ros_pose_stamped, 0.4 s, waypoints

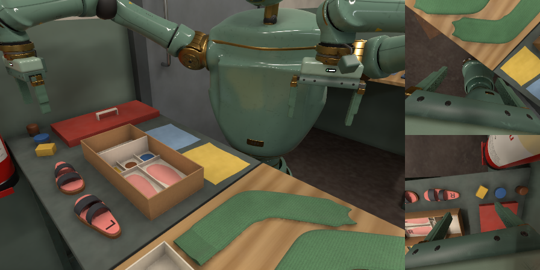R 526 -529 170, 0 0 -100, -29 -96 0, 98. L 370 162 183, 0 0 -100, 0 -100 0, 110. Base. Camera 954 105 414, -82 -32 -47, -36 93 0
right_pose: {position: {x: 0.5259, y: -0.5291, z: 0.1700}, orientation: {x: 0.989, y: -0.147, z: -0.001, w: 0.000}}
right_gripper: {position: 0.0980}
left_pose: {position: {x: 0.3700, y: 0.1615, z: 0.1828}, orientation: {x: -1.000, y: -0.001, z: 0.001, w: 0.000}}
left_gripper: {position: 0.1100}
base: {forward: 0.0000, left: 0.0000, turn_left: 0.000}

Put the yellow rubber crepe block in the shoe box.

right_pose: {position: {x: 0.5218, y: -0.5415, z: 0.1416}, orientation: {x: 1.000, y: -0.007, z: -0.002, w: 0.000}}
right_gripper: {position: 0.0870}
left_pose: {position: {x: 0.3700, y: 0.1614, z: 0.1828}, orientation: {x: -1.000, y: -0.001, z: 0.000, w: 0.000}}
